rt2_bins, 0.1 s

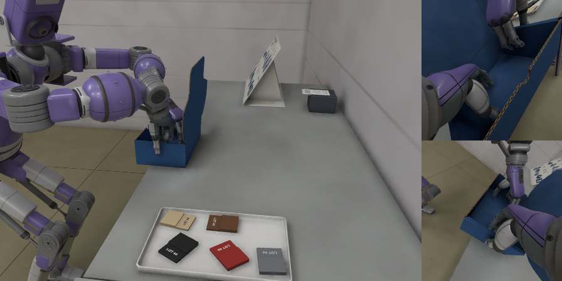R 564 -123 833, 0 -16 -99, 3 99 -16, 17, tips 16 34 123, 23 65 125, 6 66 125, -10 41 59. L 564 42 797, 1 0 -100, -88 47 -1, 62, tips 15 -8 124, 24 -85 125, 6 -86 125, -10 -40 66. Base. Camera 849 -1053 1300, -13 90 -41, 99 14 1

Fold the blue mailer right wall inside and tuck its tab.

0 128 127 129 139 127 128 255 128 129 128 128 128 128 128 128 128 128 128 128 128 128 128 128 128 128 95 128 128 128 128 128 128 128 128 128 128 128 128 128 128 128
